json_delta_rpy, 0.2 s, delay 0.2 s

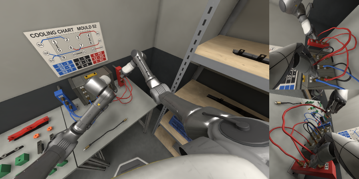R 789 -147 189, 43 19 -88, -34 94 3, 0, tips 18 39 123, 19 60 124, 7 49 69, -11 46 61. L 634 40 255, 44 36 -82, -73 68 -9, 0, tips 18 -40 123, 19 -62 124, 7 -49 69, -11 -47 61. Base. Camera 134 -26 712, 65 -22 -73, -32 -95 0

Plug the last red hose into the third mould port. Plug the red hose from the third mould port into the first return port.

{"left": {"position": {"x": 18.1, "y": -9.4, "z": -2.4}, "rotation": {"roll": 0.3, "pitch": -1.9, "yaw": -3.9}, "thumb": {"thumb_x": 0.0, "thumb_y": -1.0, "thumb_z": -0.5}}}
